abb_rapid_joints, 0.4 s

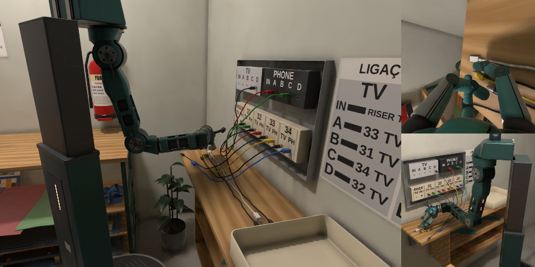R joints 43 6 90 85 -69 103, 517 -123 60, 63 38 -68, -64 -24 -73, 29, tips 0 29 106, 17 10 152, -17 10 152. Torso joints 722. Base. Camera -421 -826 493, 75 60 -30, 63 -78 1
MoveAbsJ [42.6,6.0,90.2,84.6,-69.4,103.0], vmax, fine, tool0;
g_MoveTo 29.2;
Set_thumb [0.0,29.1,106.4];
Set_index [17.0,9.8,152.4];
Set_middle [-17.3,10.0,152.4];
Set_torso [722.4];
Set_base [0.0,0.0,0.0];

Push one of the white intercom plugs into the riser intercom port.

MoveAbsJ [42.1,8.7,83.1,86.4,-72.1,93.0], vmax, fine, tool0;
g_MoveTo 29.3;
Set_index [16.8,9.9,152.4];
Set_middle [-17.5,9.7,152.5];
